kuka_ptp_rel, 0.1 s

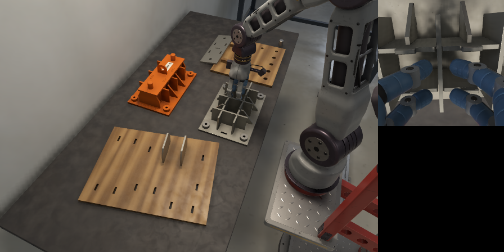R joints 31 9 130 1 42 -121, 621 -193 113, -1 3 -100, 2 100 2, 18, tips 18 -16 147, 18 17 146, -18 17 146, -18 -18 146. Torso joints 380. Base. Camera 468 618 840, 26 -60 -75, -92 -40 0

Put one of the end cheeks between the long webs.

PTP_REL {A1 -2.10, A2 -0.93, A3 -0.27, A4 -0.16, A5 1.18, A6 5.62}
GRIP(18.1)
SET_middle({middle_x 0.0, middle_y -1.1, middle_z 0.0})
